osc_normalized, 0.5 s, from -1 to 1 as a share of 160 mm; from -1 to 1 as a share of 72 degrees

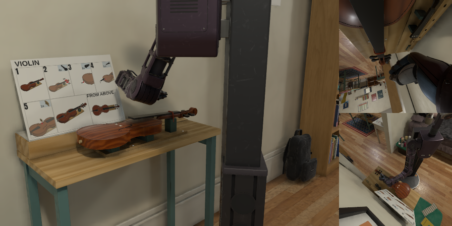R 204 -514 985, -94 -34 0, 24 -66 -71, 0, tips 14 34 104, 21 45 105, 5 44 105, -8 35 47, -18 35 43. Base. Camera -49 857 1248, 16 -96 -24, -99 -16 -1

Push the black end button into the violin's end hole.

[0.006, 0.002, 0.000, 0.000, 0.000, 0.000, 1.00, 0.000, 0.000, 0.000, 0.000, 0.000, 0.000, 0.000, 0.000, 0.000, 0.000, 0.000, 0.000, 0.000, 0.000, 0.000, 0.230, 0.668, 0.224]
